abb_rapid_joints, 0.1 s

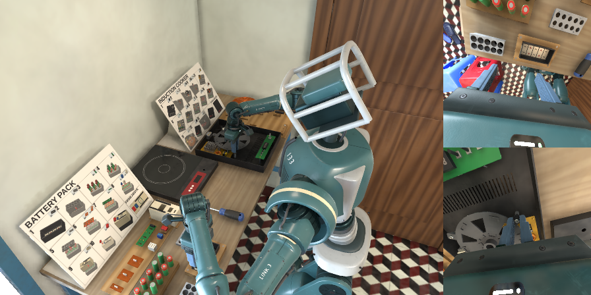R joints 62 57 -68 103 -105 91 -135, 450 -291 861, 0 0 -100, 6 100 0, 13. L joints 63 81 -54 134 -87 99 52, 312 312 970, 0 -1 -100, 1 -100 1, 80. Torso joints 374. Base. Camera -23 805 1856, 34 -69 -64, -91 -41 -4
T_ROB_R: MoveAbsJ [61.5,57.1,-67.6,102.5,-104.9,91.1,-134.5], vmax, fine, tool0;
T_ROB_R: g_MoveTo 12.6;
T_ROB_L: MoveAbsJ [62.5,81.1,-54.2,133.6,-86.8,98.8,51.9], vmax, fine, tool0;
T_ROB_L: g_MoveTo 80.0;
Set_torso [373.8];
Set_base [0.0,0.0,0.0];

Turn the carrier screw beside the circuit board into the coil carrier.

T_ROB_R: MoveAbsJ [62.7,57.2,-69.2,102.5,-104.4,90.7,-160.8], vmax, fine, tool0;
